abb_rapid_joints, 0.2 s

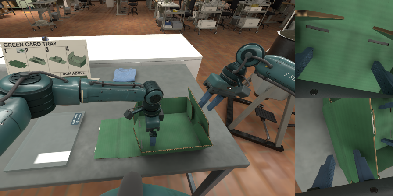R joints 66 63 -59 104 -82 90 -141, 440 -261 139, 0 35 -94, 0 94 35, 35. L joints 86 3 -105 80 89 -74 -12, 439 -56 15, 0 0 -100, 100 0 0, 110. Torso joints 372. Base. Head -6 41. Camera 112 -9 488, 75 -7 -66, -10 -100 0
T_ROB_R: MoveAbsJ [66.2,62.8,-58.6,104.4,-82.0,89.7,-140.8], vmax, fine, tool0;
T_ROB_R: g_MoveTo 35.1;
T_ROB_L: MoveAbsJ [86.3,2.6,-104.8,80.0,89.0,-74.4,-11.8], vmax, fine, tool0;
T_ROB_L: g_MoveTo 110.0;
Set_torso [372.2];
Set_base [0.0,0.0,0.0];
Set_head [-5.7,41.3];

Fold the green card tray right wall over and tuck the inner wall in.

T_ROB_R: MoveAbsJ [67.1,61.5,-59.7,105.0,-84.8,91.1,-138.9], vmax, fine, tool0;
T_ROB_R: g_MoveTo 75.1;
T_ROB_L: MoveAbsJ [85.7,2.7,-105.5,79.9,88.5,-74.0,-11.6], vmax, fine, tool0;
Set_base [-0.1,0.1,0.0];
